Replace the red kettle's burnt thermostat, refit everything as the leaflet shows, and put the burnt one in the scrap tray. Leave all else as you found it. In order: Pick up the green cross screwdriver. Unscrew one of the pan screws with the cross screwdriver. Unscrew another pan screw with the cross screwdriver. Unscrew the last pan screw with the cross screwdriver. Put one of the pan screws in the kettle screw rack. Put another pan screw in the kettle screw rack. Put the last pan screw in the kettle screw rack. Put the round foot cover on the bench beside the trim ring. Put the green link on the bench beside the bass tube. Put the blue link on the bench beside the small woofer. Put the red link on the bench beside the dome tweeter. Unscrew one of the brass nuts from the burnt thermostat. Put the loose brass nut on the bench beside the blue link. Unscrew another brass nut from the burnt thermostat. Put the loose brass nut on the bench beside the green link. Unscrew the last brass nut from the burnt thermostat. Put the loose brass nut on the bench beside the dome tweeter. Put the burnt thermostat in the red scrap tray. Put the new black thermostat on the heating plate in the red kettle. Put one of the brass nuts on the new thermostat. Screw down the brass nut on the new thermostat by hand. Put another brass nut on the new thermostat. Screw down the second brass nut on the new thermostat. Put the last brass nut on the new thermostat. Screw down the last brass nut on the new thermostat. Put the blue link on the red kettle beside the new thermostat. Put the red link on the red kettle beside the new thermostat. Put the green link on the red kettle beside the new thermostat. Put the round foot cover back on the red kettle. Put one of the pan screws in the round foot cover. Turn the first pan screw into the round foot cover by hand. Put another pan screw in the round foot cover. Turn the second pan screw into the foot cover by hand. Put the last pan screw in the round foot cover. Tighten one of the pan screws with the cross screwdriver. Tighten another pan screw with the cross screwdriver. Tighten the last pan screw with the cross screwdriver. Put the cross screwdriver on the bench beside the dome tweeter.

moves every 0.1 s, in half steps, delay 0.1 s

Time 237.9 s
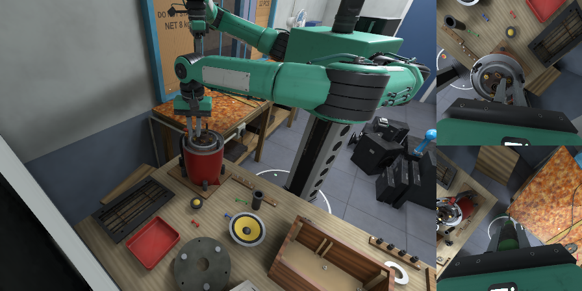C537 R486550470500600500477500597029e501521557 L489592388500600499403500524015e567530338

L504510499502604499500e498512501
L506516498500606500500
L504516499500606500500
L504512499500606500500
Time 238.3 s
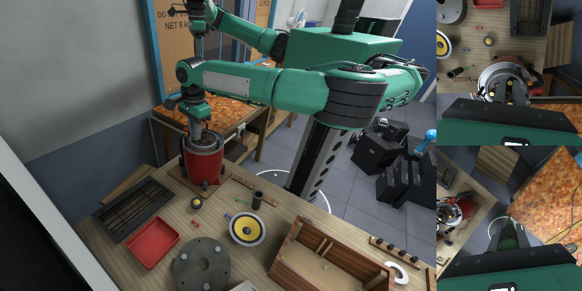C537 R486549470500600500477500597029e501521557 L489595388500600500450500587015e567534337

L502506499500604500500
L502500499500582500500
L503498500500538500500
L503498500500508500485
